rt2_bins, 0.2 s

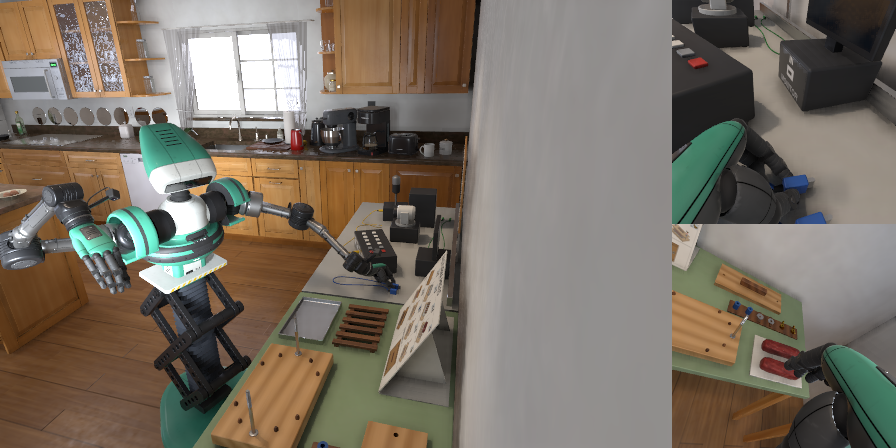R 408 -435 420, 0 0 -100, 100 0 0, 96, tips 15 -12 123, 21 106 124, 4 106 125, -13 107 122, -28 104 102. L 647 493 17, 61 20 -77, 30 -95 0, 0, tips 15 -36 124, 16 -57 125, 6 -44 67, -10 -40 59, -21 -40 54. Base. Camera 1371 -801 899, -57 73 -38, 80 60 -3

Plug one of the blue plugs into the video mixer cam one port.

0 128 128 128 128 128 128 0 128 128 128 128 128 128 128 128 128 128 128 128 128 128 128 128 127 134 128 128 128 255 128 128 128 128 128 128 128 128 127 128 127 127 128 127 127 128 128 128
